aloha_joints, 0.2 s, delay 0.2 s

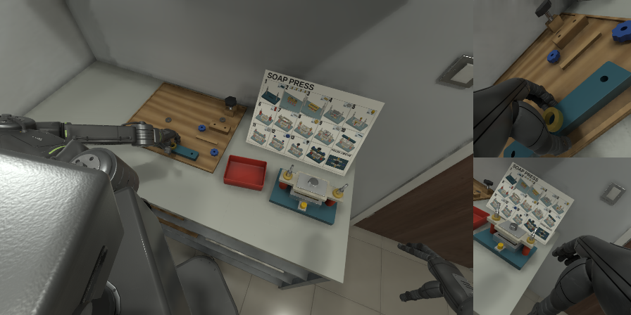R joints 63 54 -49 98 95 -67 -5, 542 -188 251, -10 26 -96, 72 68 12, 81, tips 13 -10 103, 18 89 104, 3 90 105, -11 90 102, -24 88 86. L joints 99 131 -135 127 23 -43 68, 231 512 27, 0 0 -100, -77 -64 0, 44, tips 13 -11 105, 20 -67 106, 5 -68 106, -8 -34 55, -18 -33 50. Torso joints 791. Base. Camera 187 -57 753, 29 47 -83, 88 -47 4
[1.734, 2.289, -2.353, 2.208, 0.394, -0.758, 1.180, 0.54, 0.013, -0.011, 0.105, 0.020, -0.067, 0.106, 0.005, -0.068, 0.106, -0.008, -0.034, 0.055, -0.018, -0.033, 0.050, 1.093, 0.948, -0.862, 1.703, 1.661, -1.172, -0.083, 1.00, 0.013, -0.010, 0.103, 0.018, 0.089, 0.104, 0.003, 0.090, 0.105, -0.011, 0.090, 0.102, -0.024, 0.088, 0.086, 0.791, 0.000, 0.000, 0.000]

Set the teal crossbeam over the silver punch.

[1.739, 2.288, -2.359, 2.208, 0.389, -0.760, 1.183, 0.49, 0.013, -0.014, 0.105, 0.020, -0.064, 0.106, 0.005, -0.065, 0.106, -0.008, -0.034, 0.055, -0.018, -0.033, 0.049, 1.093, 0.948, -0.862, 1.703, 1.661, -1.172, -0.083, 1.00, 0.013, -0.010, 0.103, 0.018, 0.089, 0.104, 0.003, 0.089, 0.105, -0.011, 0.090, 0.102, -0.024, 0.088, 0.086, 0.791, 0.000, 0.000, 0.000]
